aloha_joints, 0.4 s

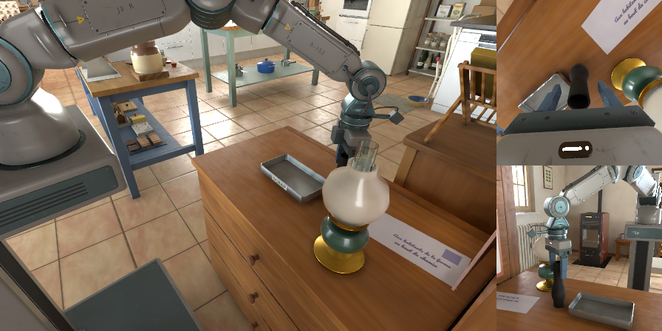R joints 18 71 -29 57 33 59 -6, 639 -343 135, 0 0 -100, -64 -77 0, 72. Torso joints 590. Camera 95 -625 533, 51 64 -57, 77 -63 -1
[0.306, 1.247, -0.513, 1.002, 0.579, 1.022, -0.113, 0.65, 0.590]

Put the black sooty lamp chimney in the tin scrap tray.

[0.310, 1.263, -0.508, 0.993, 0.580, 1.012, -0.113, 0.65, 0.590]
